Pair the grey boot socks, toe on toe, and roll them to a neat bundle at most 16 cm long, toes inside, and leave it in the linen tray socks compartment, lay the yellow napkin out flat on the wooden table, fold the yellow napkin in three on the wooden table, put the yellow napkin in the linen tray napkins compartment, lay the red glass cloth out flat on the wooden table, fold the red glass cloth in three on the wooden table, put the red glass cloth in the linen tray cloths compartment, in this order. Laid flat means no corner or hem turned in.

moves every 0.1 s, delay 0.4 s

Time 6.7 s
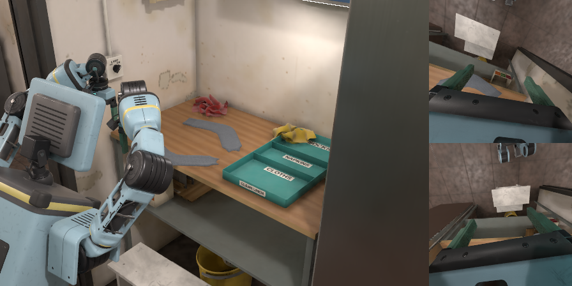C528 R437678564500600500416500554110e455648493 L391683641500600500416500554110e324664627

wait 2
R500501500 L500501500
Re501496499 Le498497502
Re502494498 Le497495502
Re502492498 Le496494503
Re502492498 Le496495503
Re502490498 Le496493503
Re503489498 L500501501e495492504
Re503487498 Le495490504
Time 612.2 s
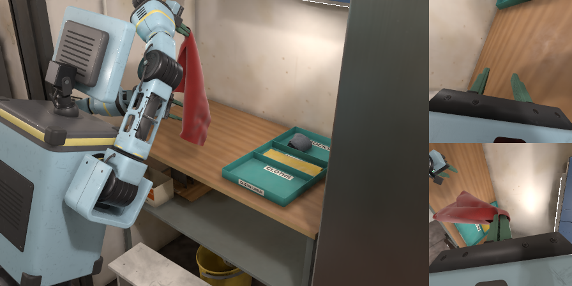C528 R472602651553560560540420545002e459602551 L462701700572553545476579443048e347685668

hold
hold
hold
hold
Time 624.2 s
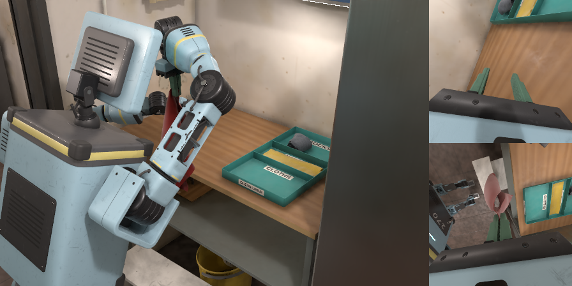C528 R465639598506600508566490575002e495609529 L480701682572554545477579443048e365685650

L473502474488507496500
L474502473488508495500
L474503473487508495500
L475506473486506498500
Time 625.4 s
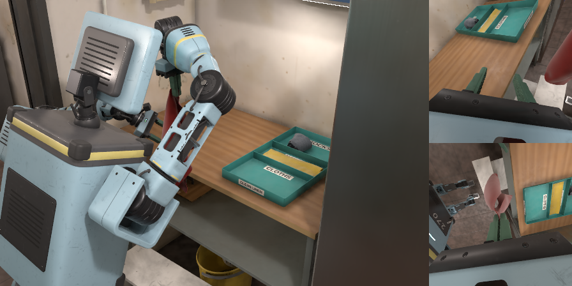C528 R465639598506600508566490575002e495609529 L450707651583556498468544416058e330686646

L485530484487507497500
L486533486487507497500
L488534488487506497504
L492532489487506497500
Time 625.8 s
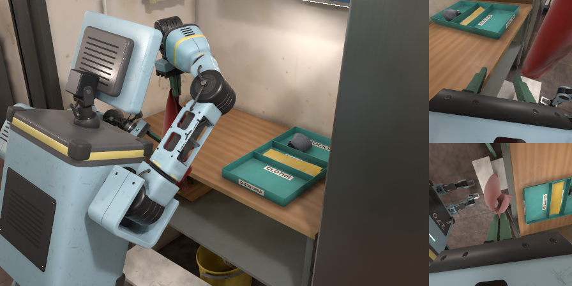C528 R465639598506600508566490575002e495609529 L443715643582554482462527412058e322687642

L494528491489505497500
L497522494491503498500
L498517496494502499500
L499509498497501499500
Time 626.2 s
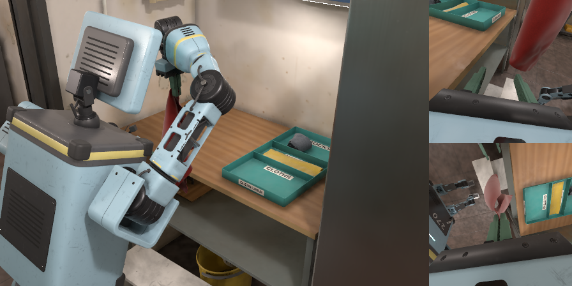C528 R465639598506600508566490575002e495609529 L436731636581544462454509412062e318693638

L500503499499500500503
hold
L500500500500500500495
hold
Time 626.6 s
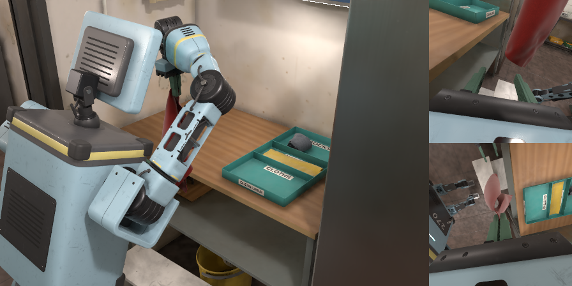C528 R465639598506600508566490575002e495609529 L435740634581536453450500414062e320701635

hold
hold
R500500500499492499500
R500500500499484499500
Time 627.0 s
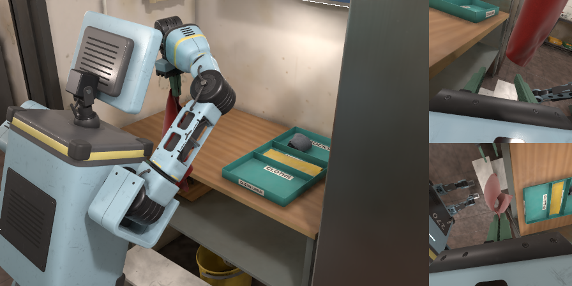C528 R465639598506600508566490575002e495609529 L435740634581536453450500414063e320702635

R500500500499480499500
R501500500498477498500
R500500500498473498500
R500500501498471498500
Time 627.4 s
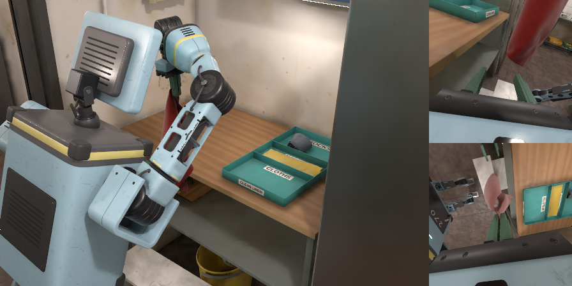C528 R465639598507600507559490580002e495609529 L435740634581536453450500414060e320702635

R500500500498469498500e501504503
R499500500498468498500 Le500497503
R500500500498466497500e500501501
R500499500498465497500e499497499
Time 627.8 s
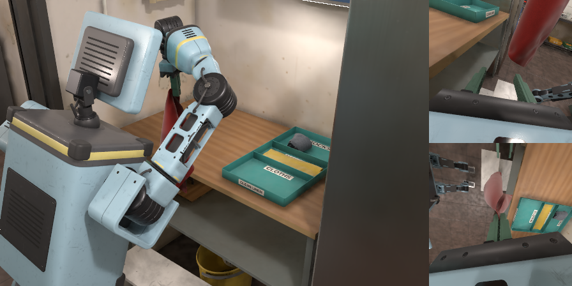C528 R465639598506600508526491596002e497612531 L435740634581536453450500414060e320702635

R500500500497464497500
R500501500497463497500e500500500
R500501500497463498500e500498498
R500499499498463498500
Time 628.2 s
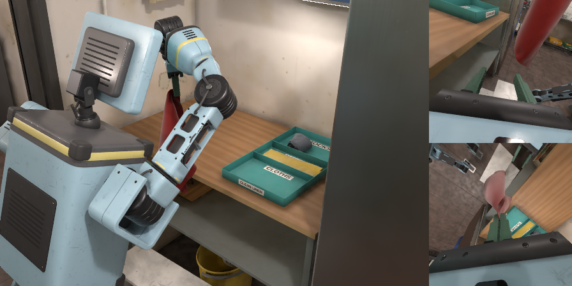C528 R465639598506600508483494598002e497613532 L435740634581536453450500413060e320701636

R500500500498464497500e500501500
R501501501498464497500e498498499
R499499500498465497500
R499499499498466497500
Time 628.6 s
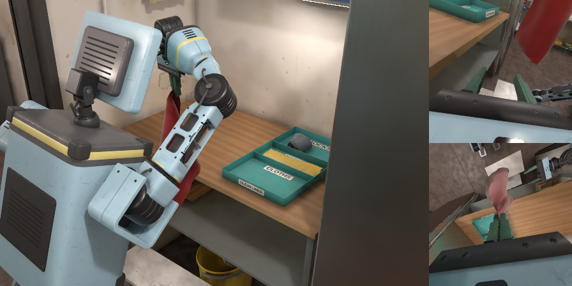C528 R465639598506600507429499570002e497613531 L435740634581536453450500414060e320701636

R500501500497468498500
R501500501498470498500
R500500500498473498500e501503502
R500500499498475498500
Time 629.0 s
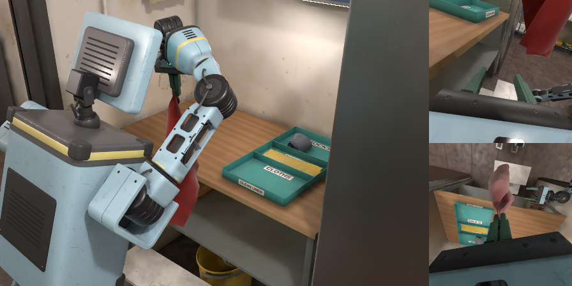C528 R465639598506599508405504530002e497613531 L435740634581536453450500413060e320701636

R500500500499478498500
R500500500499482499500
R500500500499489499500
hold
